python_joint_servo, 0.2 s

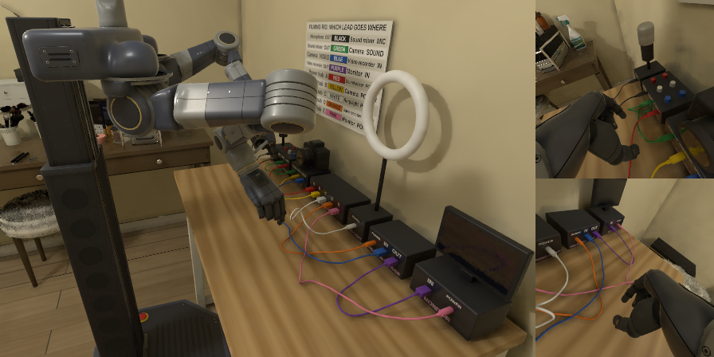R joints 32 93 -123 126 -125 97 -5, 363 -207 112, 19 7 -98, 34 -94 0, 14, tips 15 27 125, 15 67 125, 7 44 74, -10 40 66, -21 39 59. L joints 20 102 -124 97 -106 90 2, 491 211 130, 36 4 -93, 11 -99 0, 32, tips 15 -14 125, 15 -79 125, 6 -43 74, -10 -40 66, -22 -40 59. Torso joints 581. Base. Camera 131 -900 567, 27 87 -43, 96 -29 0
right.servo_j([0.555, 1.629, -2.149, 2.205, -2.180, 1.690, -0.079])
right.gripper.move(0.014)
right.move_thumb(0.015, 0.027, 0.125)
right.move_index(0.015, 0.067, 0.125)
right.move_middle(0.007, 0.044, 0.074)
right.move_ring(-0.010, 0.040, 0.066)
right.move_little(-0.021, 0.039, 0.059)
left.servo_j([0.349, 1.776, -2.171, 1.693, -1.844, 1.568, 0.030])
left.gripper.move(0.032)
left.move_thumb(0.015, -0.014, 0.125)
left.move_index(0.015, -0.079, 0.125)
left.move_middle(0.006, -0.043, 0.074)
left.move_ring(-0.010, -0.040, 0.066)
left.move_little(-0.022, -0.040, 0.059)
torso.move(0.581)
base.move(0.000, 0.000, 0.000)

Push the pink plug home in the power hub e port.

right.move_index(0.015, 0.067, 0.126)
right.move_ring(-0.010, 0.040, 0.065)
right.move_little(-0.021, 0.040, 0.059)
left.servo_j([0.443, 1.813, -2.183, 1.737, -1.862, 1.521, -0.022])
left.gripper.move(0.033)
left.move_thumb(0.014, -0.014, 0.125)
left.move_middle(0.006, -0.044, 0.073)
